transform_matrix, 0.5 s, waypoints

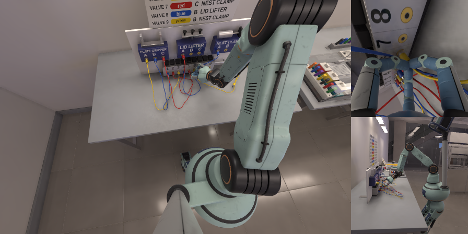R 567 -19 40, 73 33 -60, -68 27 -68, 1, tips 0 -8 130, 8 2 133, -8 2 133. Base. Head -9 68. Camera 28 201 661, 37 -6 -93, -16 -99 0
matrix: 0.063 -0.678 0.732 0.567 -0.905 0.270 0.328 -0.019 -0.420 -0.684 -0.597 0.040; gripper: 0.001; thumb: 0.000 -0.008 0.130; index: 0.008 0.002 0.133; middle: -0.008 0.002 0.133
base: 0.000 0.000 0.000
head: -0.160 1.189

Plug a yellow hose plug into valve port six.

matrix: 0.063 -0.681 0.730 0.567 -0.906 0.269 0.328 -0.019 -0.420 -0.682 -0.599 0.039; gripper: 0.029; thumb: 0.000 -0.024 0.133; index: 0.018 0.010 0.133; middle: -0.018 0.011 0.133
